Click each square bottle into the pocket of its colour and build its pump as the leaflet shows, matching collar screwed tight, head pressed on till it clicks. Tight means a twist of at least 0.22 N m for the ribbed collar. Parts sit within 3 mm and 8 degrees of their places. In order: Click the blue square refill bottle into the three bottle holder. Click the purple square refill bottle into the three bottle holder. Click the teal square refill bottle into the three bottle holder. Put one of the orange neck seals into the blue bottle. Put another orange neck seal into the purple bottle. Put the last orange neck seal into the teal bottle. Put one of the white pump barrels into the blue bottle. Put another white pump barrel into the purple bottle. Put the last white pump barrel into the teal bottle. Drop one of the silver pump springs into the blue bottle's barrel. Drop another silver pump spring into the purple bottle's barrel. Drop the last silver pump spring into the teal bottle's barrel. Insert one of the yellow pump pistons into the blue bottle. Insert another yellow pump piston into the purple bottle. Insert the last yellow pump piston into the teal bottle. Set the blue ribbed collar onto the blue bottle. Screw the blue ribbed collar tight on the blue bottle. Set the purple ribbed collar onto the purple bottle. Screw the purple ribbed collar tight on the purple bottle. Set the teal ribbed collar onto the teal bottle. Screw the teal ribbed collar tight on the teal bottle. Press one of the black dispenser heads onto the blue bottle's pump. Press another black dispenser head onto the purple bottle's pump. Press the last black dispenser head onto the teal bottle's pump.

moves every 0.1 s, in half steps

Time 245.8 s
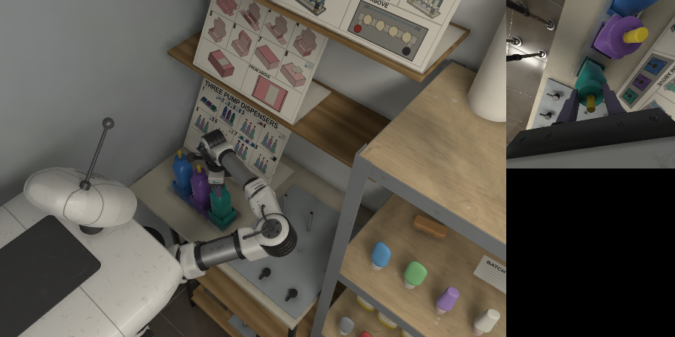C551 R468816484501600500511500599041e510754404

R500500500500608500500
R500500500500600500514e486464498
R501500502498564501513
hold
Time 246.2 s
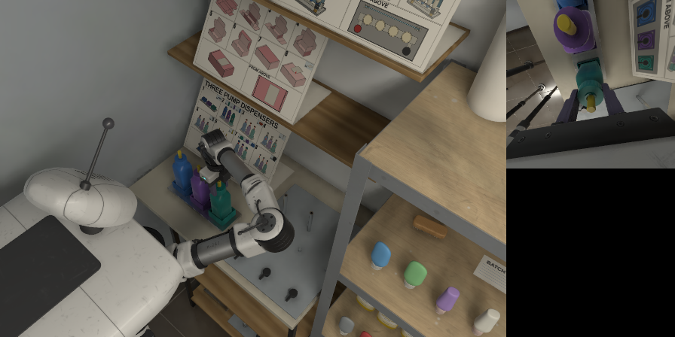C551 R468816484500600499570500571041e508748404

hold
hold
hold
hold
hold
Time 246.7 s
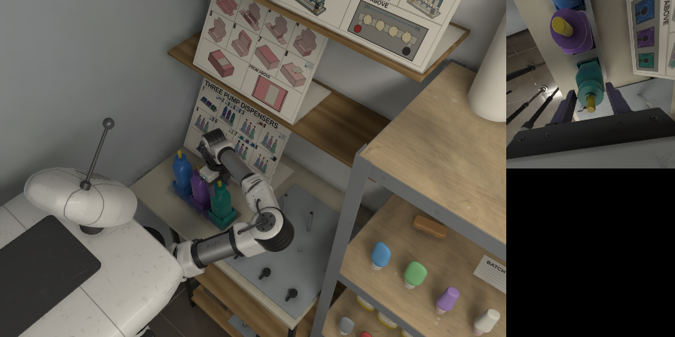C551 R468816484500600499571501571054e508747404

R499502498502458499500
R499502498502414499500
R499500498500396500500
R500500500500394500500
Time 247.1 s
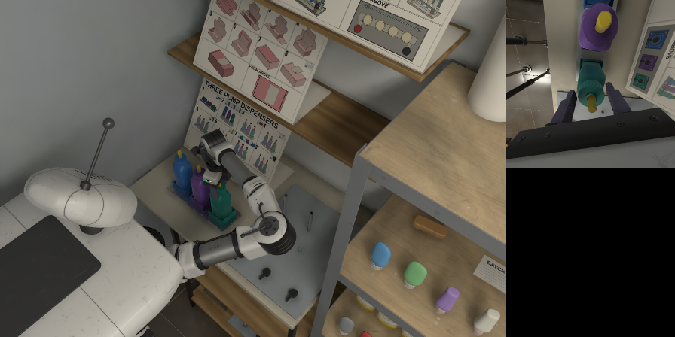C551 R468816483501600500529500596054e510752404

R500500500500394500500e514544506
R500500500499394498500
R502502499499394498500
R502500499500394500500
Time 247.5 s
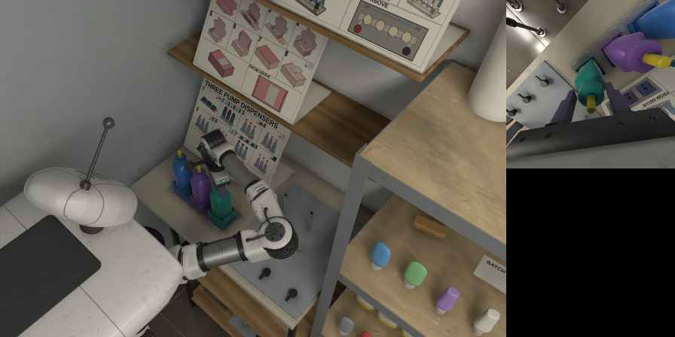C551 R468816484501600500454500589054e512760405

R500500500500394500500
R500500500500394500500
R500500500500392500500e507538505
R502500499500392500500
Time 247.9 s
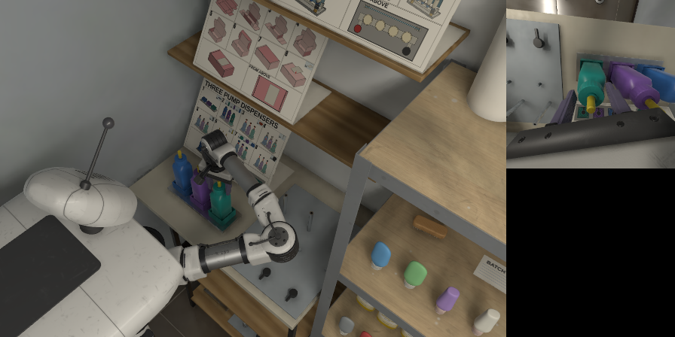C551 R468816483500600500405500530054e514767406

R502500499500394500500
R500500500500394500500e501506502
R500502500500394500500e498494501
R501500502500394500500
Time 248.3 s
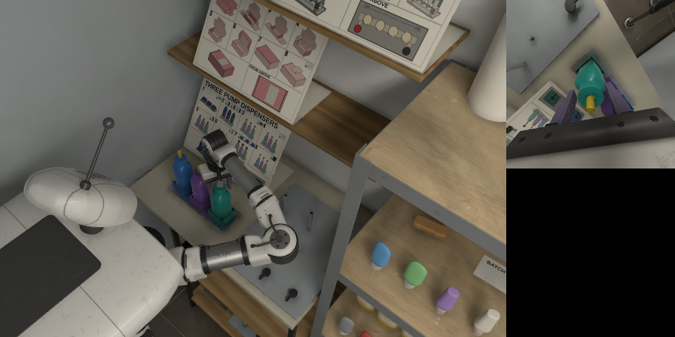C551 R468816483499600500411500454054e514770406

R501500502500394500500e500508504
R500500500500394500500e497486499
R500500500500394500500
R500500500500394500500
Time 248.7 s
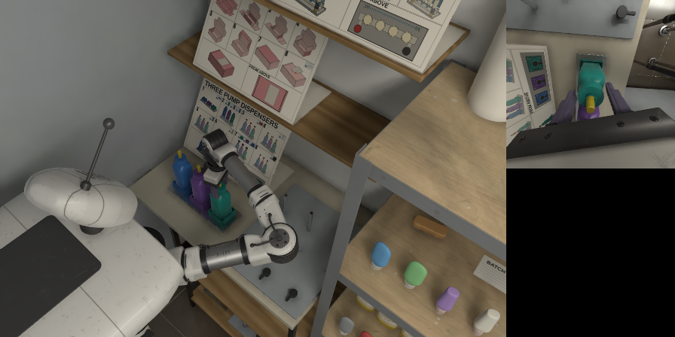C551 R468816484499600499468499405054e514770407

R501502502500394500500e500496500
R500500500500394500500e497484499
R500498500500394500500
R498500501500392500500e500496500
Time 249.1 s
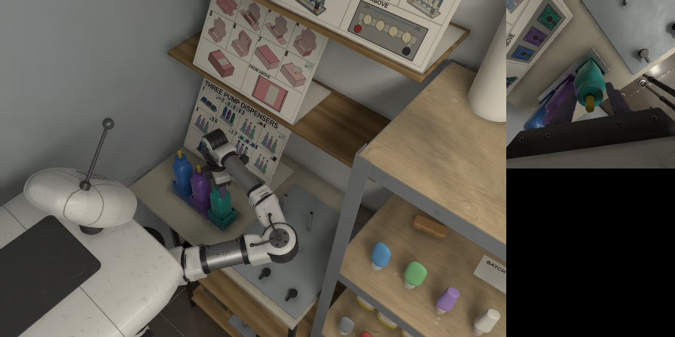C551 R468816484500600499544499410054e514770407

R501502502500392500500e498490501
R500500500500400500493
R499500498500438500500
R500500500500476500500
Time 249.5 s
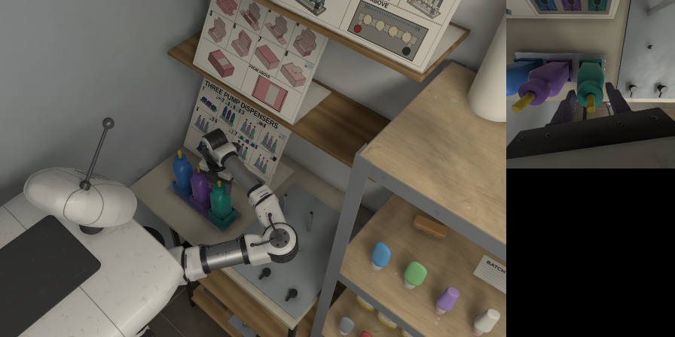C551 R468816484500600499590500456049e514771407

R500500500500496500493
hold
R500500500500502500493
hold
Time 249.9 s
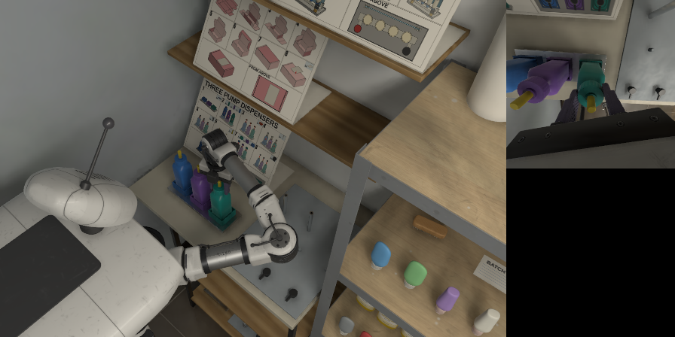C551 R468816484500600499590500457042e514771407

hold
R500500500500506500500
R500500500500542500500
R500500500500584500500
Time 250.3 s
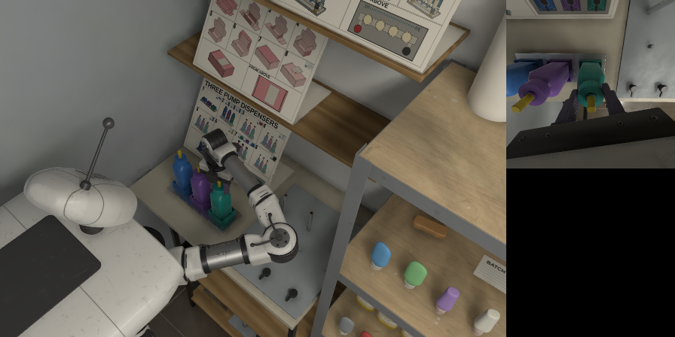C551 R468816484500600499585500447042e514770407

R500500500500604500500
R500500500500606500500
R502500499500606500500
R502500499500606500500
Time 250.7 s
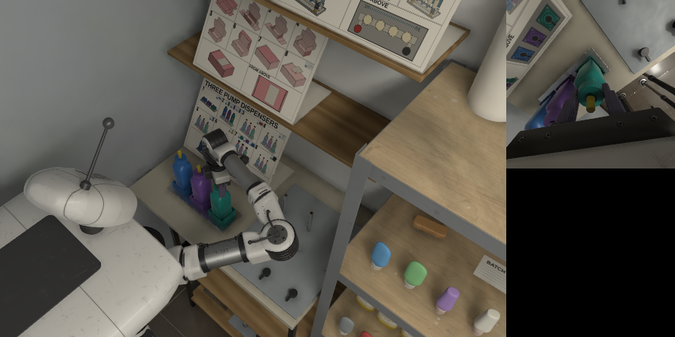C551 R468816484499600499524499403042e513764406

R500500500500608500500
R500500500499608498500
R500500500499606498500
R500500500502606499500
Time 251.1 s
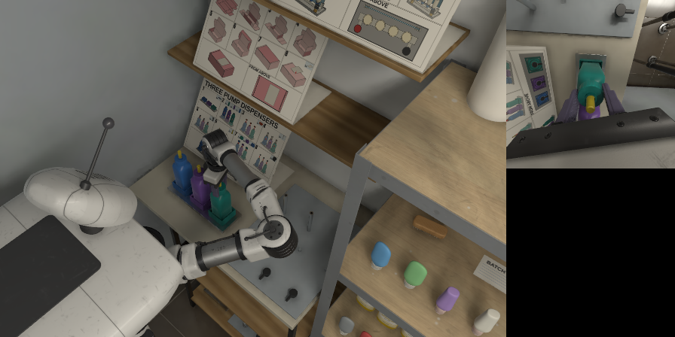C551 R468816484499600499449499414042e511756404

R501500497502608499500e496490496
R499500498500608500500e499498498
R500500500500606500500e497492499
R500500500499606498500e499498503
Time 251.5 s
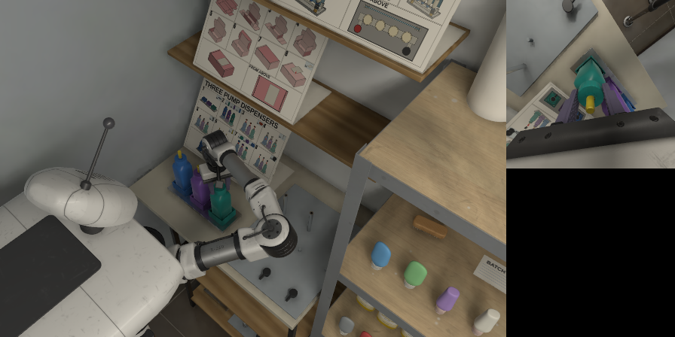C551 R468816483499600500403499475042e510754403

R500500500499608498500
R500500500500608500500e500506504
R500500500500606500500e501504502
R500500500500606500500e497494504
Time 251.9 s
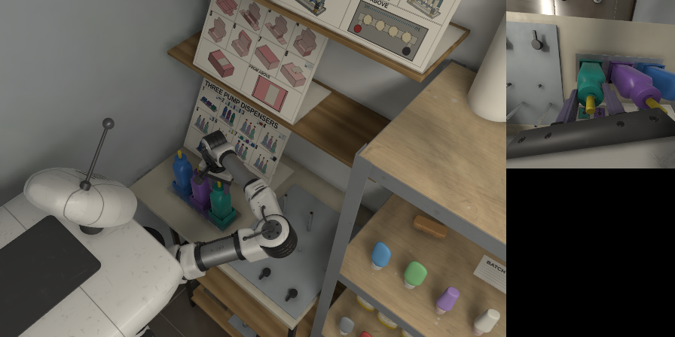C551 R468816484500600501414499551042e510755403

R500500500500608500500e498500505
R500500500499608498500
R500500500500606500500e501508506
R499500498500606500500e502506504
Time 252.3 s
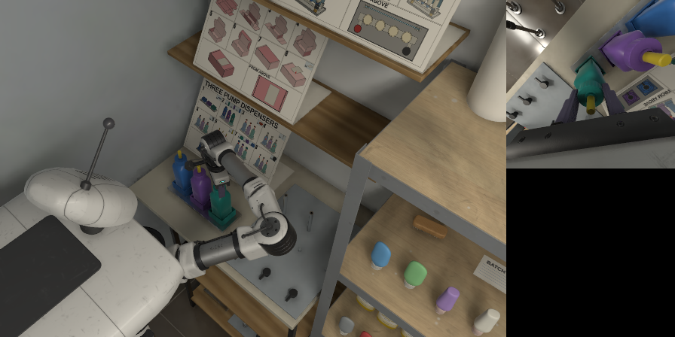C551 R468816484501600501475500597042e510754404

R500500500500608500500
R500500500500608500500e498494501
R500500500498608501500e500502504
R500502500498600501515
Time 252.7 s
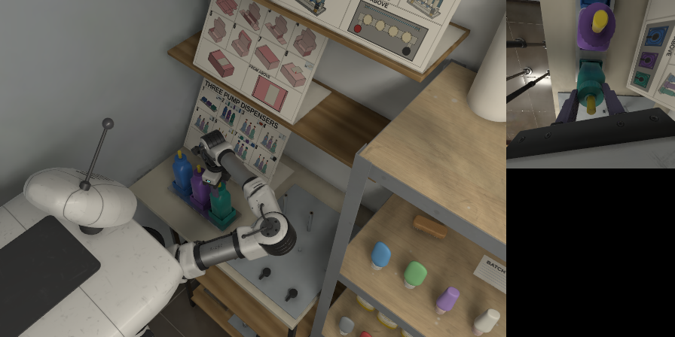C551 R468816484501600500550500586042e510753404

R500502500500564500512
hold
hold
hold
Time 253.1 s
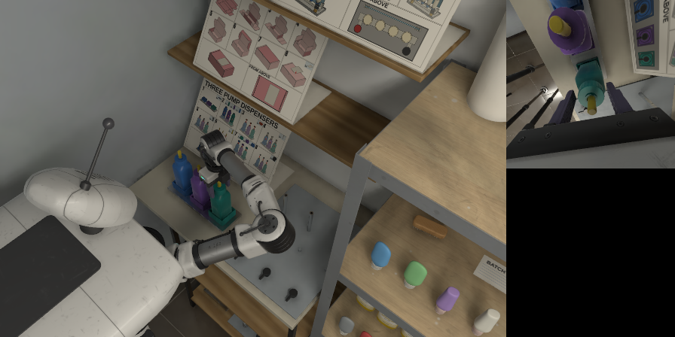C551 R468817484501600500573499569054e509750404

hold
hold
hold
R500500500499456503500
R500498500499414503500
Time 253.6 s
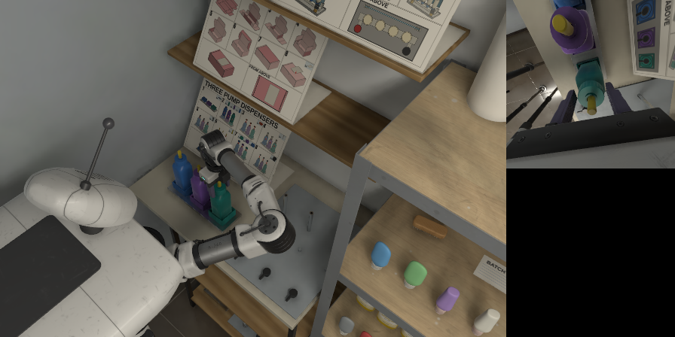C551 R468816484501600499564500577054e509752404

R500498500498394501500e514542506
R500500500500392500500
R500500500500392500500
R499500498500394500500
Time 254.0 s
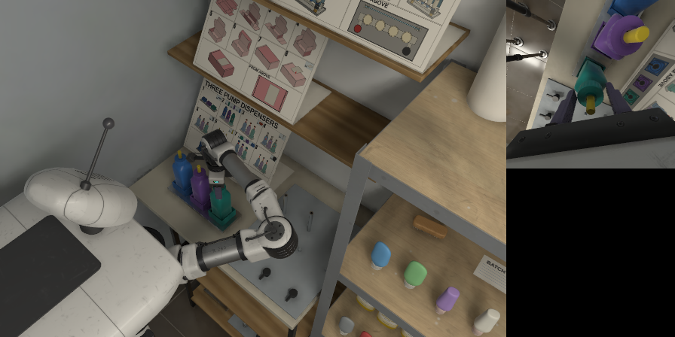C551 R468816484500600499491501600054e512760405

R500500500500394500500
R502502499500392500500e507534505
R500500500500392500500
R500500500502392499500
